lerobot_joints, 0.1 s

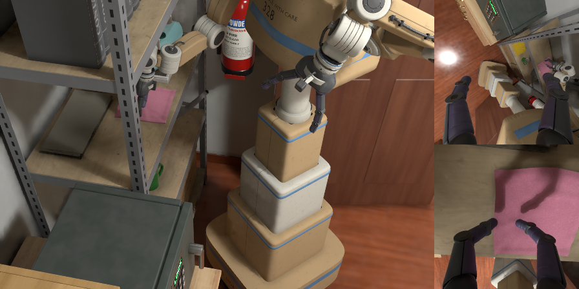R joints 23 3 -19 75 51 -92 100, 443 -298 984, 13 -12 -98, -68 -73 0, 32, tips 0 -24 146, 0 24 147. L joints 152 62 -116 110 -84 40 -109, 350 339 1411, 22 -34 -91, 29 -87 39, 126, tips 0 75 146, 0 -74 147. Torso joints 750. Camera 1008 1009 2200, -40 -59 -70, -83 55 1
{"right_j1.pos": 23.4, "right_j2.pos": 3.5, "right_j3.pos": -19.3, "right_j4.pos": 75.3, "right_j5.pos": 50.5, "right_j6.pos": -92.3, "right_j7.pos": 99.8, "right_grip.pos": 25, "right_thumb_x.pos": 0.0, "right_thumb_y.pos": -24.4, "right_thumb_z.pos": 146.2, "right_index_x.pos": 0.0, "right_index_y.pos": 23.8, "right_index_z.pos": 146.8, "left_j1.pos": 152.1, "left_j2.pos": 62.0, "left_j3.pos": -116.1, "left_j4.pos": 109.6, "left_j5.pos": -84.0, "left_j6.pos": 39.8, "left_j7.pos": -109.0, "left_grip.pos": 100, "left_thumb_x.pos": 0.0, "left_thumb_y.pos": 74.6, "left_thumb_z.pos": 146.0, "left_index_x.pos": 0.0, "left_index_y.pos": -74.1, "left_index_z.pos": 146.5, "t1.pos": 749.6}

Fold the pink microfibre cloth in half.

{"right_j1.pos": 22.9, "right_j2.pos": 2.2, "right_j3.pos": -17.4, "right_j4.pos": 73.9, "right_j5.pos": 49.7, "right_j6.pos": -90.0, "right_j7.pos": 99.2, "right_grip.pos": 25, "right_thumb_x.pos": 0.0, "right_thumb_y.pos": -24.4, "right_thumb_z.pos": 146.2, "right_index_x.pos": 0.0, "right_index_y.pos": 24.0, "right_index_z.pos": 147.0, "left_j1.pos": 152.1, "left_j2.pos": 62.0, "left_j3.pos": -116.1, "left_j4.pos": 109.6, "left_j5.pos": -84.0, "left_j6.pos": 39.8, "left_j7.pos": -109.0, "left_grip.pos": 100, "left_thumb_x.pos": 0.0, "left_thumb_y.pos": 74.6, "left_thumb_z.pos": 146.0, "left_index_x.pos": 0.0, "left_index_y.pos": -74.1, "left_index_z.pos": 146.5, "t1.pos": 749.6}
